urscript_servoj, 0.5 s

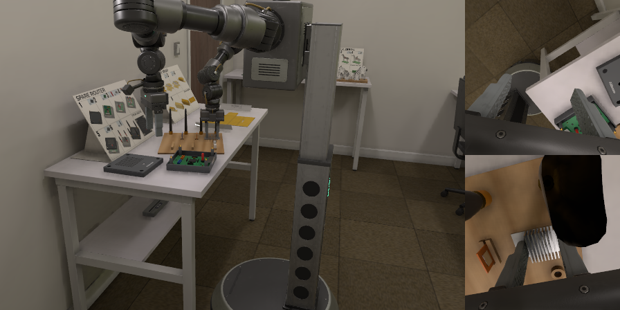R joints 76 42 -123 107 -52 -22 -139, 399 -307 27, 0 0 -100, -94 -34 0, 39. L joints 108 56 -120 136 -72 -4 31, 371 349 238, 1 0 -100, 70 -71 0, 80. Torso joints 855. Base. Camera -197 1456 596, 25 -91 -34, -96 -28 2
servoj([1.3309, 0.7276, -2.1432, 1.8759, -0.9031, -0.3773, -2.4188]) # right
rq_move(164) # right
servoj([1.8803, 0.9762, -2.0993, 2.3702, -1.2612, -0.0762, 0.5478]) # left
rq_move(70) # left
set_torso([0.855])
set_base([0.000, 0.000, 0.0000])

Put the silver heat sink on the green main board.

servoj([1.3940, 0.7368, -2.1228, 1.9640, -0.9804, -0.3668, -2.3013]) # right
rq_move(254) # right
servoj([1.8806, 0.9785, -2.0997, 2.3716, -1.2613, -0.0771, 0.5469]) # left
set_base([0.000, 0.000, 0.0002])
